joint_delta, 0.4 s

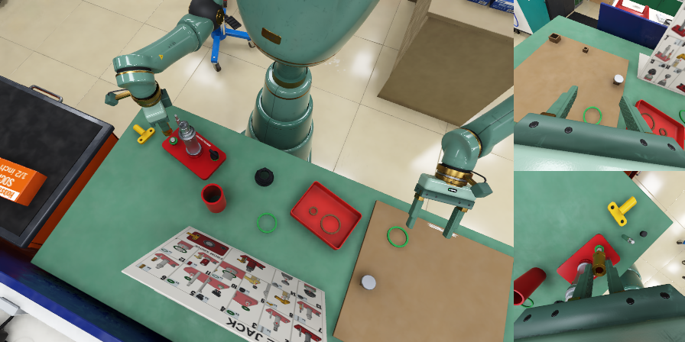R joints 26 -10 -6 82 121 139 -15, 463 -141 139, 0 1 -100, -50 -86 0, 23. L joints 20 95 -83 107 -30 -42 -24, 312 584 164, 74 27 -62, 35 -94 0, 76. Torso joints 548. Base. Camera 660 321 853, -30 -21 -93, -58 81 1

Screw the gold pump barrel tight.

R487503500463564409566477 L500500500500499500501500
